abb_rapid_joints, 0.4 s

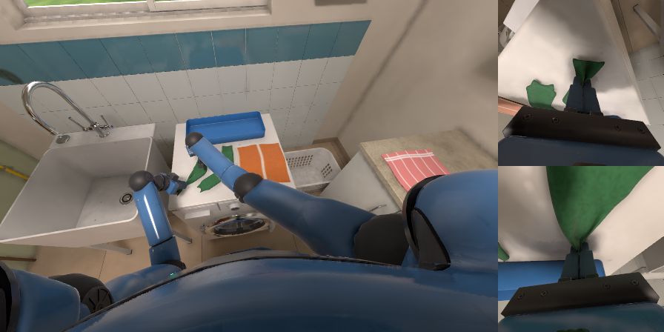R joints -35 47 43 -10 -63 20, 680 157 867, 46 13 -88, -29 96 0, 6. L joints 15 3 112 24 -100 -53, 496 233 867, 32 -33 -89, 71 70 0, 5. Torso joints 661. Base. Camera 97 -12 1574, 54 -9 -84, -17 -99 0
T_ROB_R: MoveAbsJ [-34.5,46.5,43.1,-9.5,-62.7,20.3], vmax, fine, tool0;
T_ROB_R: g_MoveTo 6.3;
T_ROB_L: MoveAbsJ [14.9,2.5,112.3,24.1,-99.6,-53.1], vmax, fine, tool0;
T_ROB_L: g_MoveTo 5.2;
Set_torso [661.4];
Set_base [0.0,0.0,0.0];

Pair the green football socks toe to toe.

T_ROB_R: MoveAbsJ [-32.2,41.4,60.2,-8.0,-74.4,16.4], vmax, fine, tool0;
T_ROB_R: g_MoveTo 7.2;
T_ROB_L: MoveAbsJ [10.4,4.2,118.2,23.7,-105.1,-47.1], vmax, fine, tool0;
T_ROB_L: g_MoveTo 3.8;
Set_base [0.1,-0.1,0.0];
